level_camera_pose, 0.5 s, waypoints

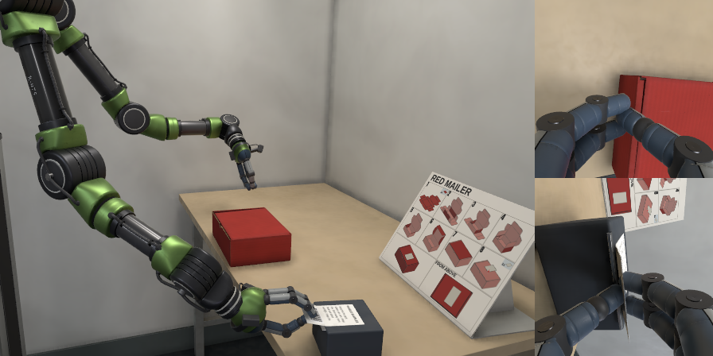R 89 470 809, 99 10 12, 10 -99 1, 0, tips 0 -7 144, 12 5 146, -12 5 146. L -46 400 1529, 32 92 -22, 29 -31 -91, 0, tips 0 2 144, 12 -3 146, -12 -4 146. Base. Camera 553, 0 24 97, 100 -2 0
R522617452599510512510401501000t500500500i500500500m500500500 L488600632532592478529469409000t500500500i500500500m500500500 B500500500

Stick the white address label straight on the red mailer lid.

R522615452597523512523403502000t500511495i500487493m500487494 Lt500490495i500508496m500508496
